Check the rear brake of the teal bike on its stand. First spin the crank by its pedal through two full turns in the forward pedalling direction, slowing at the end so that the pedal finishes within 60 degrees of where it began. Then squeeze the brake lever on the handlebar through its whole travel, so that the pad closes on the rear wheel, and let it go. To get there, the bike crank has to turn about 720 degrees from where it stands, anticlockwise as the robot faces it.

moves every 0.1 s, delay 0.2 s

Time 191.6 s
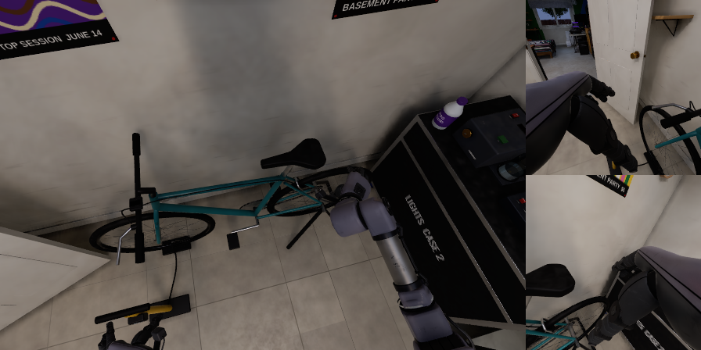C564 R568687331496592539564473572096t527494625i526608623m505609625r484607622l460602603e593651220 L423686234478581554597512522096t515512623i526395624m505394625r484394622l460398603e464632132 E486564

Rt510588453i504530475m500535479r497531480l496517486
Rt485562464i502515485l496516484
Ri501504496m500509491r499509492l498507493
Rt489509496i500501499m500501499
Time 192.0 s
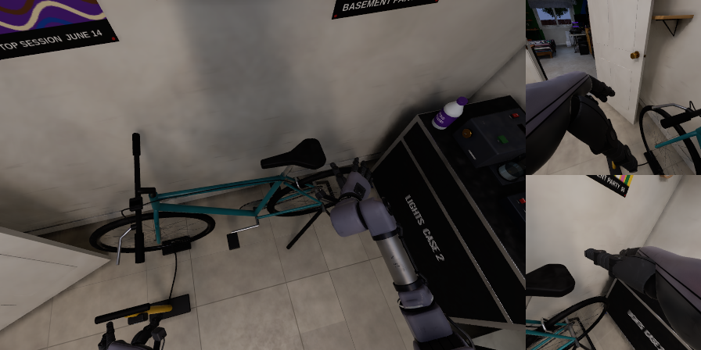C564 R568687331496592539564473572038t571592580i530640601m505650605r480640603l457618591e593651220 L423686234478581554597512522096t515512623i526395624m505394625r484394622l460398603e464632132 E486564

Rt493498505i499493506m500477516r501488510l500501498
Rt491489513i498483514m500419519r506440520l505475514
Rt484483516i497476517m500394480r509402491l514434506
Rt478482513i498484511m500419443r507414449l516420473
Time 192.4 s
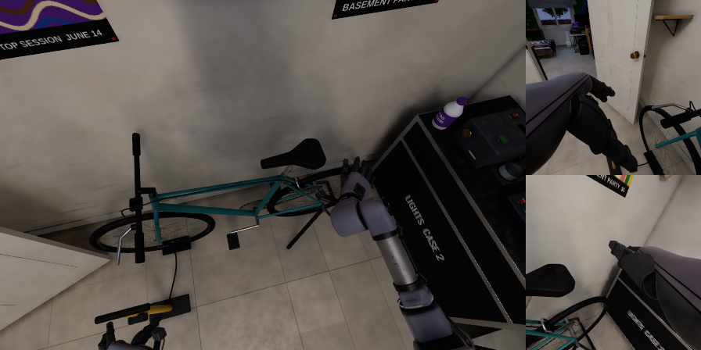C564 R568687331496592539564473572015t556597582i529633608m505621622r482622615l458614594e593651220 L423686234478581554597512522096t515512623i526395624m505394625r484394622l460398603e464632132 E486564

Rt482488506i499489506r503457439l510447449
Rt491494501i499492503
Rt497496501m500501493
Rt499498500
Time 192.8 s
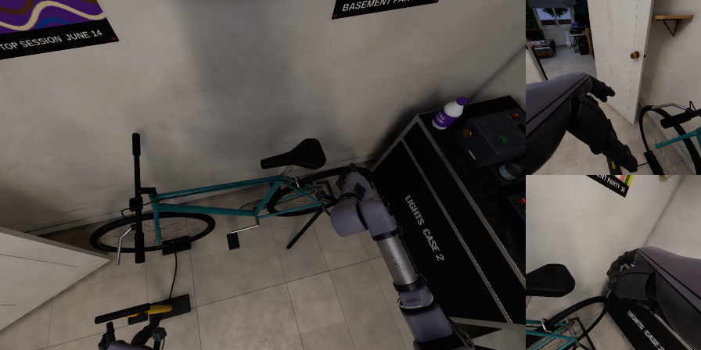C564 R568687331496592539564473572000t534580594i527614620m505540566r489537561l473535558e593651220 L423686234478581554597512522096t515512623i526395624m505394625r484394622l460398603e464632132 E486564

R500502498501499498500t499499501 L501501501499501500500
R501504494502497494500 L502504503497501499500
R502507489503494489500 L503506505494502499500
R502508485504493485500 L503508507492503499500
